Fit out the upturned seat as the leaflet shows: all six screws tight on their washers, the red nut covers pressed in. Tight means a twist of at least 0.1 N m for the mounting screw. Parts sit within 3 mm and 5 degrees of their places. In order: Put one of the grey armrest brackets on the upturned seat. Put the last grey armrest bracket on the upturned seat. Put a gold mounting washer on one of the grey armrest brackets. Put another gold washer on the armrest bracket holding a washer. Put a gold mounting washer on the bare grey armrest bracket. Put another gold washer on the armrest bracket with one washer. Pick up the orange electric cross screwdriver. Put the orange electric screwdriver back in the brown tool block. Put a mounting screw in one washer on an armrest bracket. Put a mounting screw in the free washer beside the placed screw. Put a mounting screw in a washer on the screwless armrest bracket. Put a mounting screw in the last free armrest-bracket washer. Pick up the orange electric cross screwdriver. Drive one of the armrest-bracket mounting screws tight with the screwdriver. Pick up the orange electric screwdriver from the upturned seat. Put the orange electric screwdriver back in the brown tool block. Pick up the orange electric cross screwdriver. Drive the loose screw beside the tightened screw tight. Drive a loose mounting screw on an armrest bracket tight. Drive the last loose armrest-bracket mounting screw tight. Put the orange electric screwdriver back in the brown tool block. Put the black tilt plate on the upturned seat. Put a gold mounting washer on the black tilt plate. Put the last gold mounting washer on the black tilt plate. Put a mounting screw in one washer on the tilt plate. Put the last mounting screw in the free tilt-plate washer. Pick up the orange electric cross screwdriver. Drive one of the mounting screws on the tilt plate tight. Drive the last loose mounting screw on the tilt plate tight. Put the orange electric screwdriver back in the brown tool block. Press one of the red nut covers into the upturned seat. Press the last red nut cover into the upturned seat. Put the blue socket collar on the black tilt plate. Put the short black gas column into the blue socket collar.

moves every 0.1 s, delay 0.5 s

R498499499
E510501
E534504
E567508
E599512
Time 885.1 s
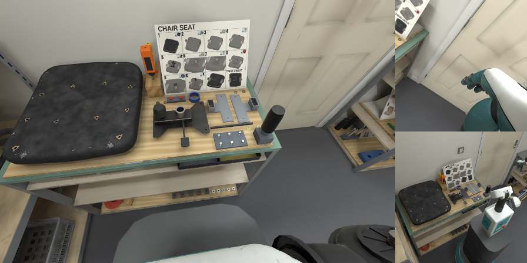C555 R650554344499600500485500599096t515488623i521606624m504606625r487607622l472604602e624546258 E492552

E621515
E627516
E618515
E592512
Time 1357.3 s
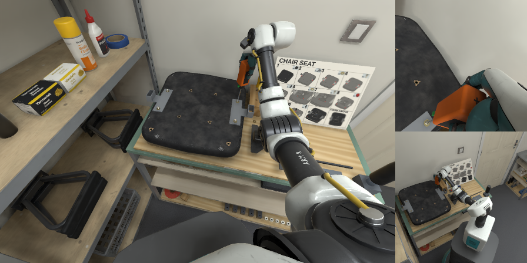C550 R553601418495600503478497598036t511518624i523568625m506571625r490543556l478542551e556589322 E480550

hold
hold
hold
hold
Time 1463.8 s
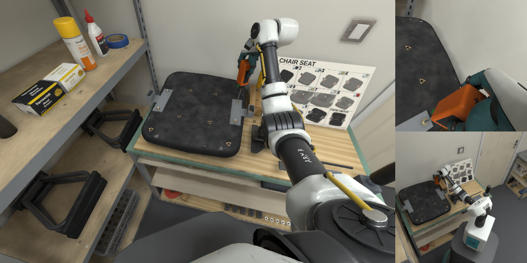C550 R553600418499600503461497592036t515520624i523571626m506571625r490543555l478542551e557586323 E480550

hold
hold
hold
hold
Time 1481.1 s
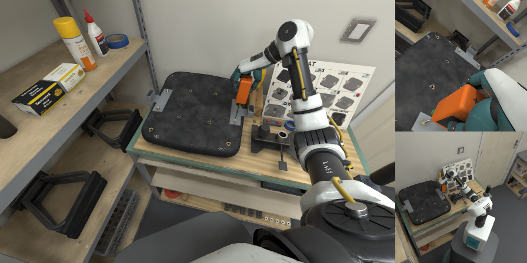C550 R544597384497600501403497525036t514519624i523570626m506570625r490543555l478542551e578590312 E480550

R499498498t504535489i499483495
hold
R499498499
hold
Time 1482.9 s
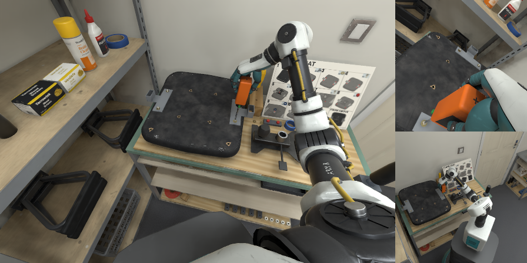C550 R543598383497600501403497525036t515519624i524570626m506570625r490543555l478542551e579591311 E480550

hold
hold
hold
hold
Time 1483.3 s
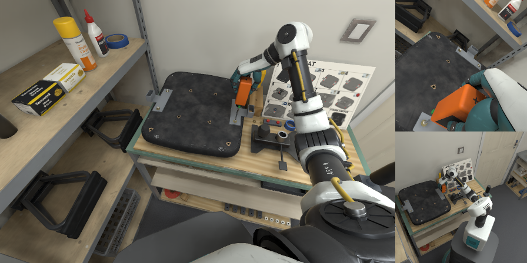C550 R543598383497600501403497525036t515519624i524570626m506570625r490543555l478542551e579591311 E480550

hold
hold
hold
hold
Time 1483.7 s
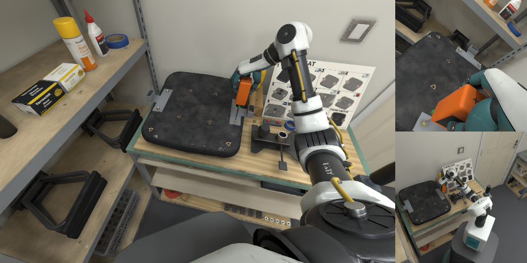C550 R543598383497600501403497525036t515519624i524570626m506570625r490543555l478542551e578591311 E480550

hold
hold
hold
hold
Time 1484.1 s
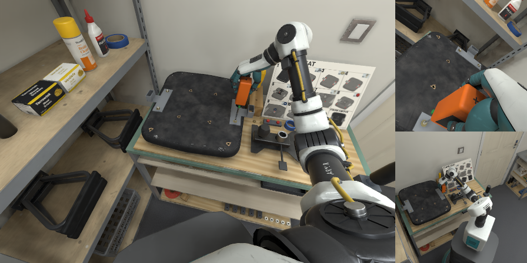C550 R543598383497600501403497525036t515519624i524570626m506570625r490543555l478542551e578591311 E480550

hold
hold
hold
hold
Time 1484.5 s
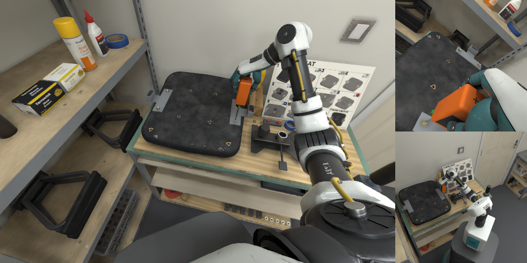C550 R543598383497600501403497525036t515519624i524570626m506570625r490543555l478542551e578591311 E480550

hold
hold
hold
hold
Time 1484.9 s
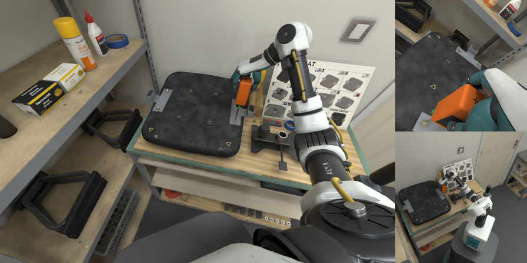C550 R543598383497600501403497525036t515519624i524570626m506570625r490543555l478542551e578591311 E480550

hold
Rt505535488
hold
hold
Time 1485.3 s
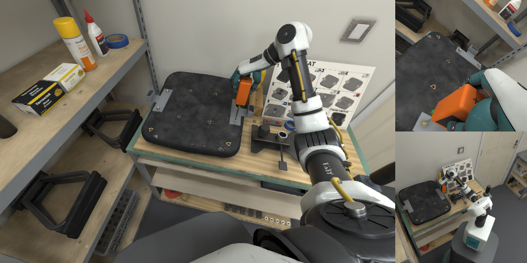C550 R543598383497600501403497525036t515519624i524570626m506570625r490543555l478542551e578591311 E480550

hold
hold
hold
hold
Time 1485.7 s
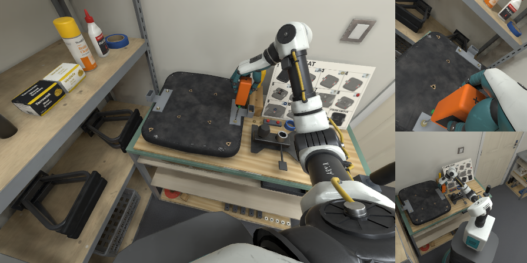C550 R543598383497600501403497525036t515519624i524570626m506570625r490543555l478542551e578591311 E480550

Rt502535488i498482494
hold
hold
hold
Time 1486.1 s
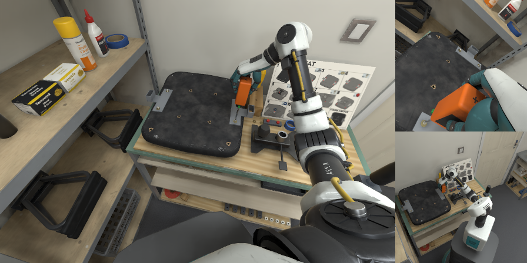C550 R543598383497600501403497525036t517519624i524570626m506570625r490543555l478542551e579591311 E480550

hold
hold
hold
hold
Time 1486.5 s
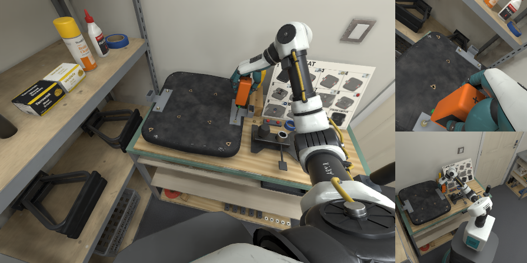C550 R543598383497600501403497525035t516519624i524570625m506570625r490543555l478542551e578591311 E480550

hold
hold
hold
hold
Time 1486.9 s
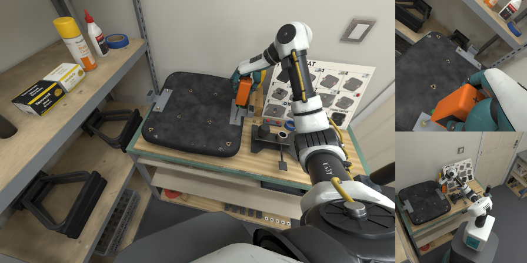C550 R543598383498600501403497525035t516519624i524570625m506570625r490543555l478542551e578591311 E480550

hold
hold
hold
hold
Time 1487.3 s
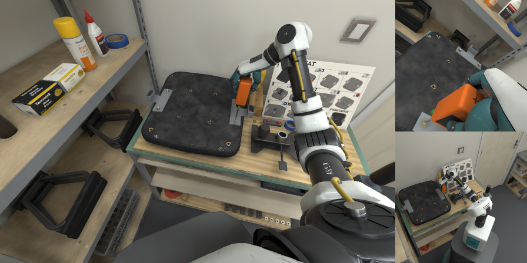C550 R543598383498600501403497525035t516519624i524570625m506570625r490543555l478542551e578591311 E480550

hold
hold
hold
hold
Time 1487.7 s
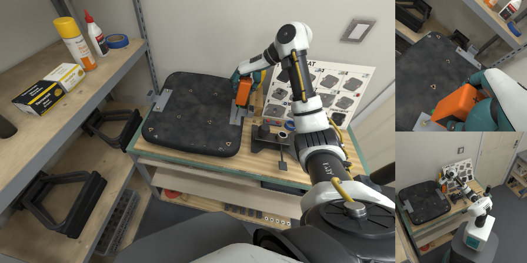C550 R543598383498600501403497525035t516519624i524570625m506570625r490543555l478542551e578591311 E480550

hold
hold
hold
hold
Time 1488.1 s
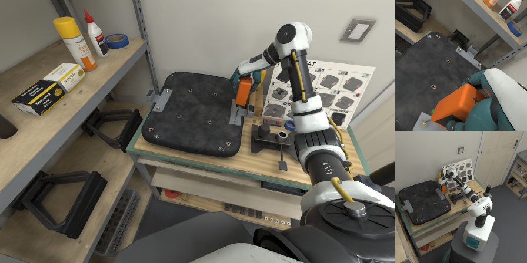C550 R543598383498600501403497525035t516519624i524570625m506570625r490543555l478542551e578591311 E480550

hold
hold
hold
hold
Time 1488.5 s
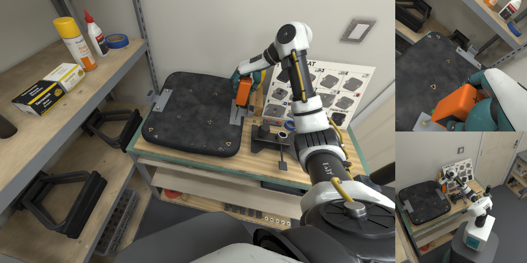C550 R543598383498600501403497525035t516519624i524570625m506570625r490543555l478542551e578591311 E480550

hold
hold
Rt502535489
hold
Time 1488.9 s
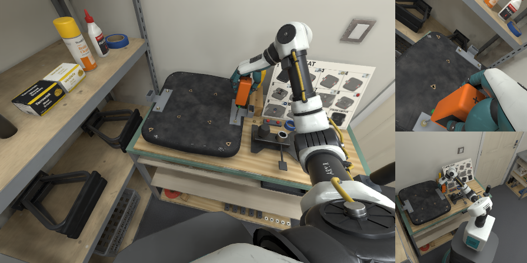C550 R543598383498600501403497525035t516519624i524570625m506570625r490543555l478542551e578591311 E480550

hold
hold
hold
hold
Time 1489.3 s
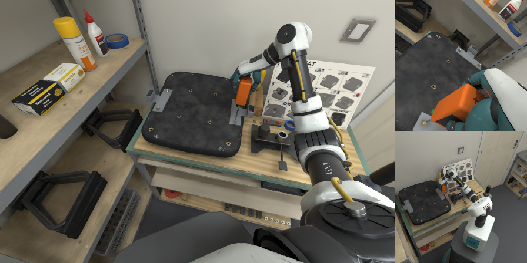C550 R543598383498600501403497525035t516519624i524570625m506570625r490543555l478542551e578591311 E480550

hold
hold
hold
hold
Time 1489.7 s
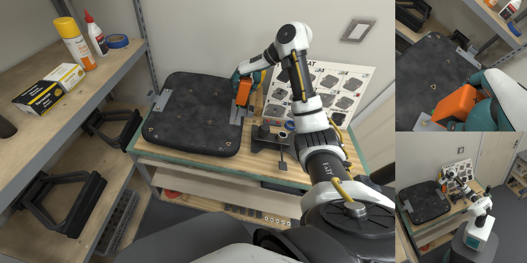C550 R543598383498600501403497525036t515519624i524570625m506570625r490543555l478542551e578591311 E480550

hold
hold
hold
hold
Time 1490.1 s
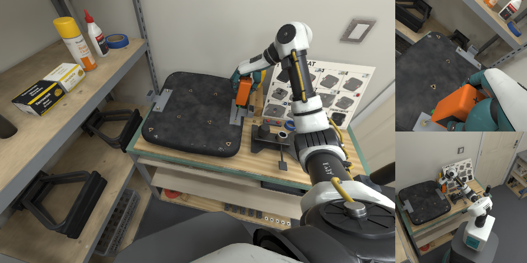C550 R543598383498600501403497525036t515519624i524570625m506570625r490543555l478542551e578591311 E480550

hold
hold
hold
hold
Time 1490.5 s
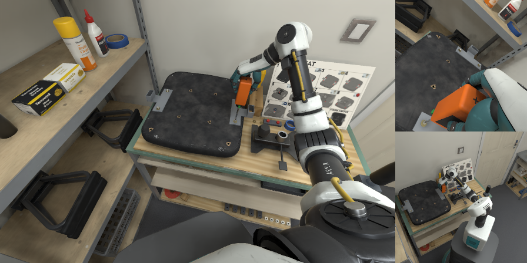C550 R543598383498600501403497525036t515519624i524570625m506570625r490543555l478542551e578591311 E480550

hold
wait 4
R499498499
hold
R499499498
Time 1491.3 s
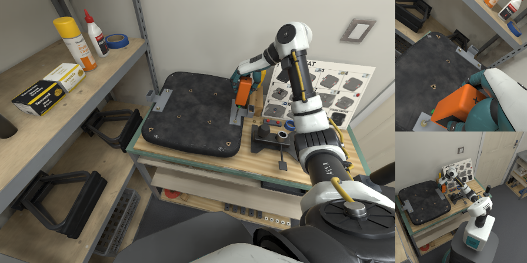C550 R543598383498600501403497525036t515519624i524570625m506570625r490543555l478542551e578591311 E480550

hold
hold
hold
hold
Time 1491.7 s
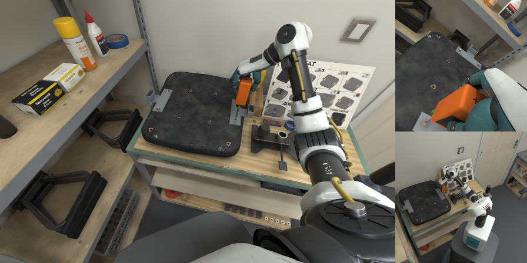C550 R543598383498600502403497525036t515519624i524570625m506570625r490543555l478542551e578591311 E480550

hold
hold
hold
hold
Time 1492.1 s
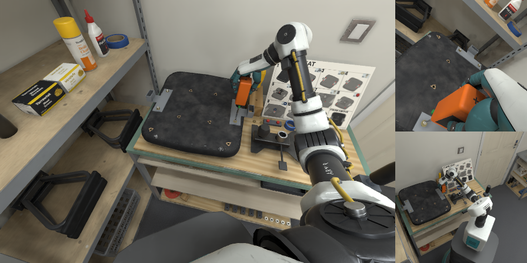C550 R543598383498600502403497525036t515519624i524570625m506570625r490543555l478542551e579591311 E480550

hold
hold
hold
hold
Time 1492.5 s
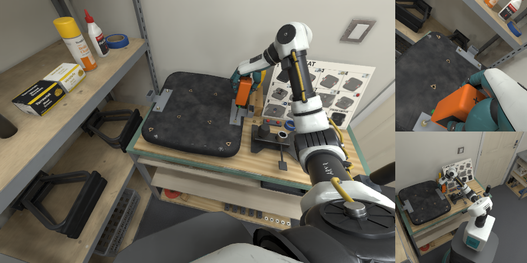C550 R543598383498600502403497525036t515519624i524570625m506570625r490543555l478542551e579591311 E480550

hold
hold
hold
hold
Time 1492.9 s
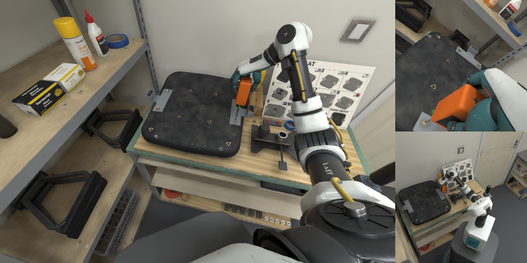C550 R543598383498600502403497525036t515519624i524570625m506570625r490543555l478542551e579591312 E480550

Rt504535488i498483495
hold
hold
hold
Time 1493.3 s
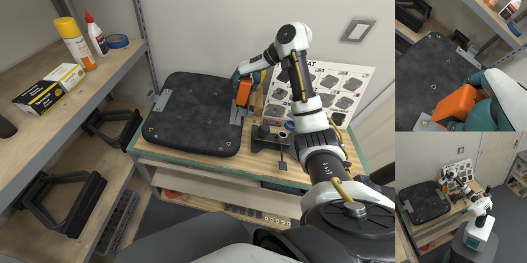C550 R543598383498600502403497525036t515519624i524570625m506570625r490543555l478542551e579591312 E480550

hold
hold
hold
hold
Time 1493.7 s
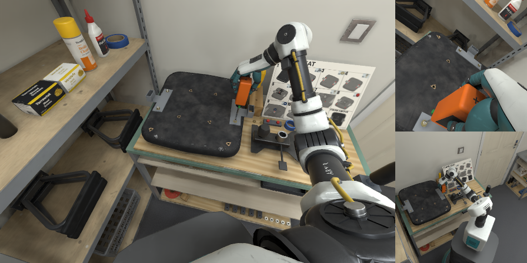C550 R543598383498600502403497525035t515519624i524570625m506570625r490543555l478542551e579591312 E480550

hold
hold
hold
hold
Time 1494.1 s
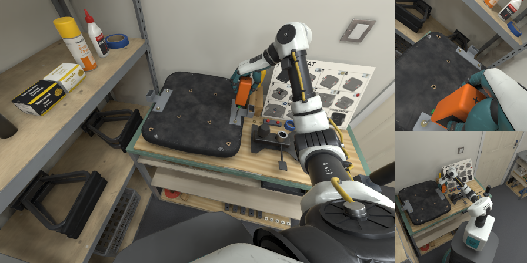C550 R543598383498600502403497525035t515519624i524570625m506570625r490543555l478542551e579591311 E480550

hold
hold
hold
hold
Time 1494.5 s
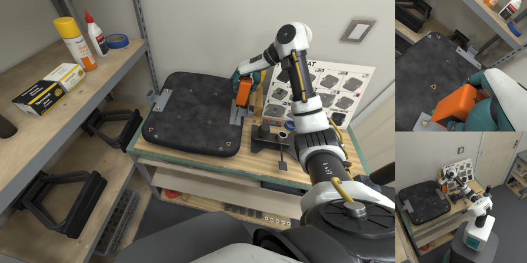C550 R543598383498600502403497525035t515519624i524570625m506570625r490543555l478542551e579591311 E480550

hold
hold
hold
hold
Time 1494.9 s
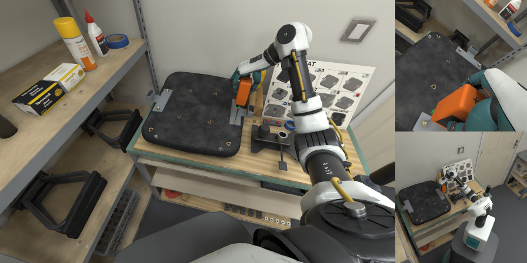C550 R543598383498600502403497525035t515519624i524570625m506570625r490543555l478542551e579591311 E480550

hold
hold
hold
hold
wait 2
